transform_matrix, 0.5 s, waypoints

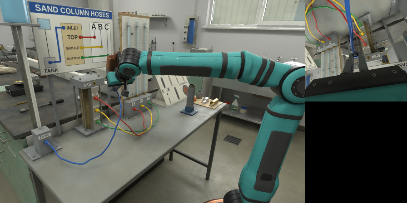R 671 185 1116, 73 -23 -64, 30 95 0, 15. Base. Camera 26 725 1371, 57 -74 -36, -78 -62 4
matrix: -0.613 0.298 0.731 0.671 0.192 0.954 -0.229 0.185 -0.766 0.000 -0.643 1.116; gripper: 0.015
base: 0.000 0.000 0.000

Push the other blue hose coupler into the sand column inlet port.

matrix: -0.639 0.051 0.768 0.750 0.036 0.999 -0.036 0.189 -0.769 0.004 -0.640 1.119; gripper: 0.000
